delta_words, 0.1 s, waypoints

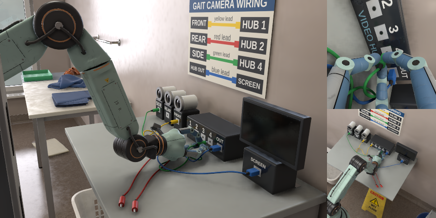R 112 387 895, 79 22 57, 56 -64 -53, 7, tips 0 -10 145, 10 4 145, -11 8 145. Base. Camera 427, 0 29 96, 100 0 0

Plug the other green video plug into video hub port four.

R right 1 down 2 away 1 tipnear 1 ccw 1 open 6t500519488i474487480m526484480 B500501500
